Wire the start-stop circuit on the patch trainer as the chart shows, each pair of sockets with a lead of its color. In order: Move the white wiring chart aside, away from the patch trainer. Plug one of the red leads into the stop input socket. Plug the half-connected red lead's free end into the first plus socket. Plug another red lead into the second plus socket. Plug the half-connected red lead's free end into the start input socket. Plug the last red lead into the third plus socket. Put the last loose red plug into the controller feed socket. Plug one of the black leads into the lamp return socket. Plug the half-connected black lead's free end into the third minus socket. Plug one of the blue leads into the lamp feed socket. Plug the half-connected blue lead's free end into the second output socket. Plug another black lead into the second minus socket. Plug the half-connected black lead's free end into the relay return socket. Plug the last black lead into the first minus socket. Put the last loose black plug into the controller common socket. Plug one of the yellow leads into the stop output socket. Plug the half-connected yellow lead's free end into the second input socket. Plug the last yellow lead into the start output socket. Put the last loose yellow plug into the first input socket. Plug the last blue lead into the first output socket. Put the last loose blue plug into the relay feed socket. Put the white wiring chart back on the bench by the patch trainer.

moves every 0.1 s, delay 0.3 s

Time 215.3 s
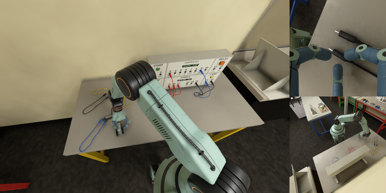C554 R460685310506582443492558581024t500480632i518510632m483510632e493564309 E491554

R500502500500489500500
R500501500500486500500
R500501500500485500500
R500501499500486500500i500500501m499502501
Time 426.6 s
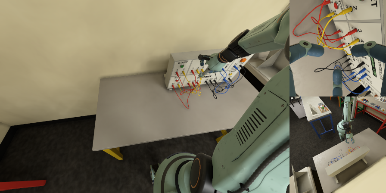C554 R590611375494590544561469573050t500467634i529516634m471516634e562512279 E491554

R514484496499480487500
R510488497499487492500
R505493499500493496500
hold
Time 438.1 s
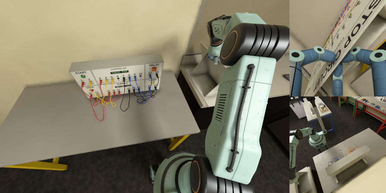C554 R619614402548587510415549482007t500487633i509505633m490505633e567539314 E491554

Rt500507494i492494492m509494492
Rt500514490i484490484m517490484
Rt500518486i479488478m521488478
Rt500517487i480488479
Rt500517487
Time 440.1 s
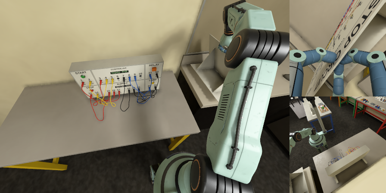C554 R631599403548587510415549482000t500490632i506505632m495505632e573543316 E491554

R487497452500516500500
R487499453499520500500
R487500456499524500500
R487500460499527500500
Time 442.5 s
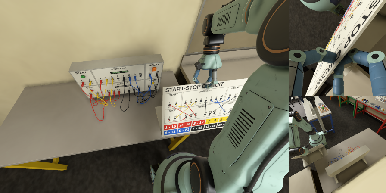C554 R569600331508587451488549586000t500490632i506505632m495505632e554513282 E491554

R454516493
R453515493
R453512493
R452510493
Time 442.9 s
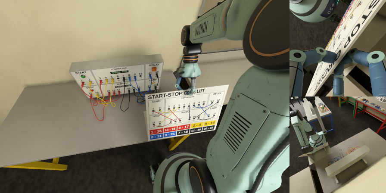C554 R549609328507587451488549586000t500490632i506505632m495505632e548513282 E491554

R452508494
R454506494
R462504494
R472502495
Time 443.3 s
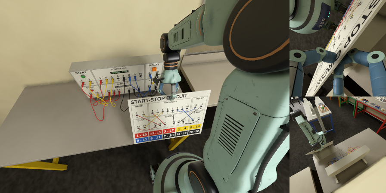C554 R529614325507587451488549586000t500490632i506505632m495505632e542514283 E491554

R486500498
hold
hold
R500500500
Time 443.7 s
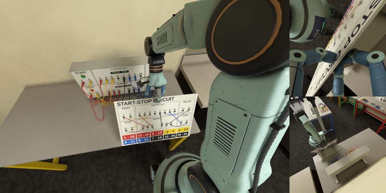C554 R514616323507587451488549586000t500490632i506505632m495505632e536515284 E491554

hold
B500502500
B500506500
R499499500 B500510500
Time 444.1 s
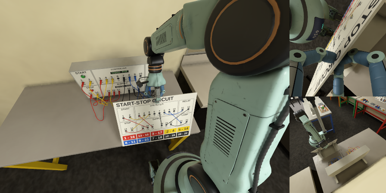C554 R514616323507587451488549586000t500490632i506505632m495505632e536515284 E491554

R498499500499500499500 B500515501
B500519501
B500523501
B500526501
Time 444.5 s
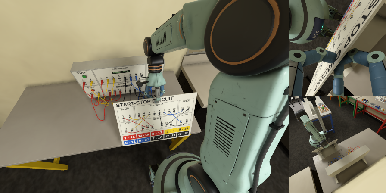C554 R513616323506587451488549586000t500490632i506505632m495505632e537515284 E491554

B500529501
B499531501
B499534501
B500536501
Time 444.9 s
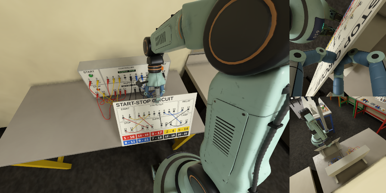C554 R513616323507587451488550586000t500490632i506505632m495505632e537515285 E491554

B500537501
B500537501
B500538501
B500538501
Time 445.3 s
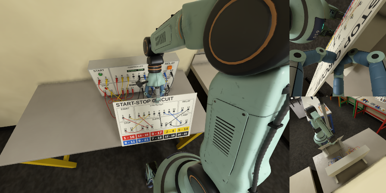C554 R514615323507587451488550586000t500490632i506505632m495505632e538515285 E491554

B499537501
B499536501
B500535501
B500533501
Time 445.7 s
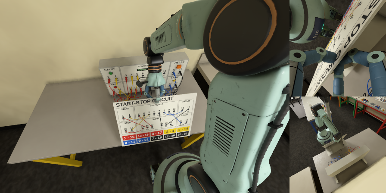C554 R514616323507587451488550586000t500490632i506505632m495505632e538515285 E491554

B500529501
B500526501
B500523501
B500519501
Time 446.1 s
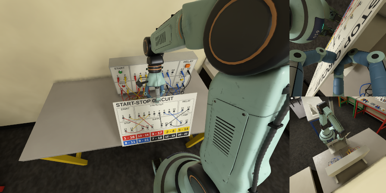C554 R514616323507587451488550586000t500490632i506505632m495505632e538515285 E491554

B500515500
B500511500
B500507500
hold
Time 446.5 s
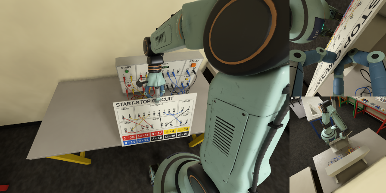C554 R514615323507587451488550586000t500490632i506505632m495505632e537515285 E491554

hold
hold
R500508502
R499517504500501500500
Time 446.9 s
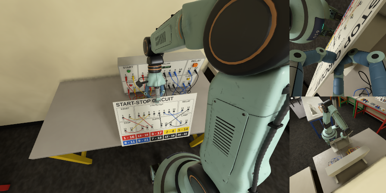C554 R514616323507587451488550586000t500490632i506505632m495505632e536515284 E491554

R499521505
R499521506500501500500
R499519509
R498516513
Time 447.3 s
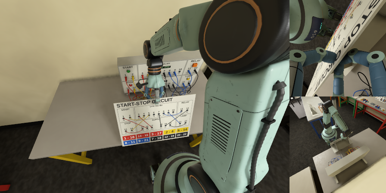C554 R513620324507587451489549586000t500490632i506505632m495505632e535516287 E491554

R498510518
R497504522
R497501523
R497500523
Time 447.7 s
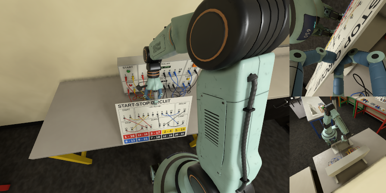C554 R513628328506587451489550586000t500490632i506505632m495505632e533521293 E491554

R497500523
R497500522
R497500522
R497500522
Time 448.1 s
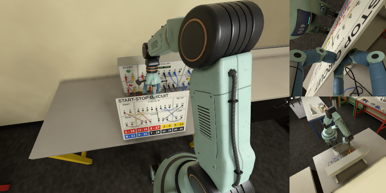C554 R511629338506587451489550586000t500490632i506505632m495505632e531526300 E491554

R498499519
R498500516
R499502513
R499503512
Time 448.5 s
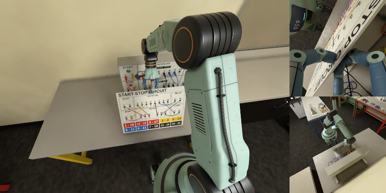C554 R510629348506587451489550586000t500490632i506505632m495505632e530531306 E491554

R499502507
hold
hold
hold
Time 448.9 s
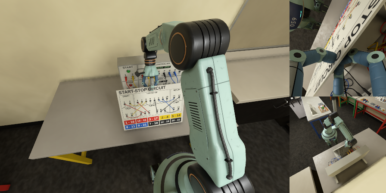C554 R510630353506587451489549586000t500490632i506505632m495505632e529536310 E491554

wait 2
R500500500t500514489i483489483m517488483
Rt500506496i492495494m508495494
Rt500499500i501500500m499500500
Rt500497500i502501500m498501500
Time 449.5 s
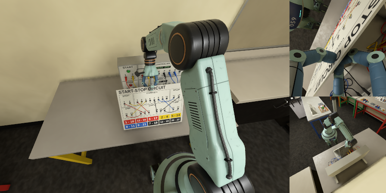C554 R510630353506587451489549586000t500490632i506505632m495505632e529536310 E491554

Rt500495500i504502500m496502500
Rt500486501i512507500m487507500
Rt500488500i513507500m486507500
Ri511505500
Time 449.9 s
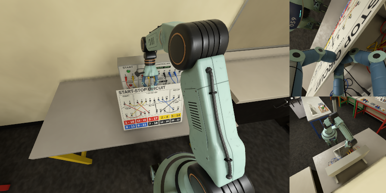C554 R509630353506587451489549586004t500488633i508506633m493506632e529536311 E491554

Rt500498499m494502500
hold
hold
hold
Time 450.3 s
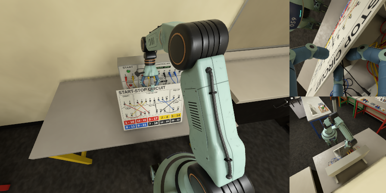C554 R510630353506587451489550586031t500475633i520512632m480512632e529536311 E491554

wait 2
R500498501
R500496503
R500493504
R499489506
R499484508
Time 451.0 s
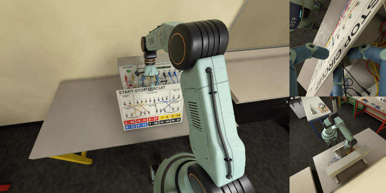C554 R509630354506587451489550586033t500476632i521512632m479512632e529536311 E491554

R499480512
R498476514
R498474510502500501500
R499474504504500501500
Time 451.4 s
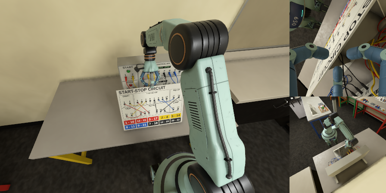C554 R509624357506587451489549586033t500476632i521512632m479512632e529536311 E491554

R501468496505500502500
R502460490506500502500t500496500i503502500m497502500
R504458480505500502500t500491504i511506507m489506507
R504461472504499501500t500488507m489506507
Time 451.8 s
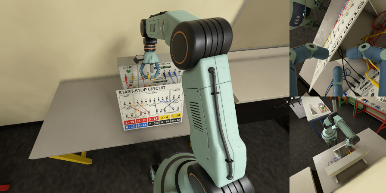C554 R509613360505589454489546588033t500476632i521512632m479512632e530535310 E491554

R504463470503498501500
R505464471504498501500
R504471477503499502500t500497501
R503478484503500501500t500498501
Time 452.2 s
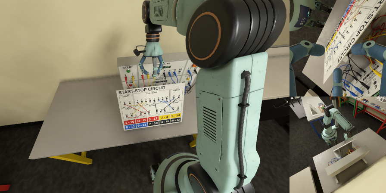C554 R510595351503592462487538591054t500466637i530518639m469518638e534523296 E491554

R501488492t500500499
R500496497500500500500t500501499
hold
R500500501
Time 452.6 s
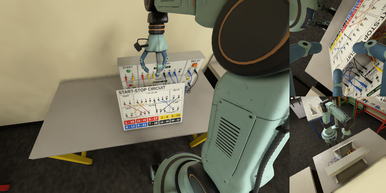C554 R511584343502594467485533593059t500462640i532518639m468519639e538514283 E491554

hold
hold
hold
hold
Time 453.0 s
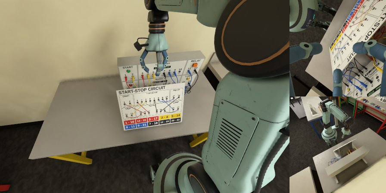C554 R511584342502594467485533593058t500463639i532518639m468519639e538514282 E491554

hold
hold
hold
hold
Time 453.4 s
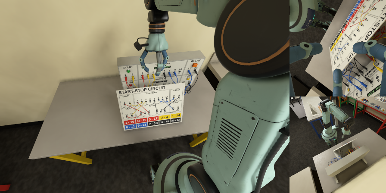C554 R511584342502594466485533593058t500463639i532518639m468519639e538514282 E491554

hold
hold
hold
hold
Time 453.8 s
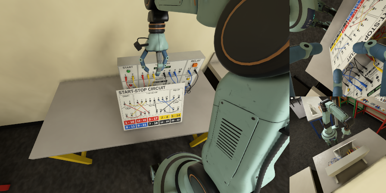C554 R511584342502594466485533593058t500463639i532518639m468519639e538514282 E491554

done
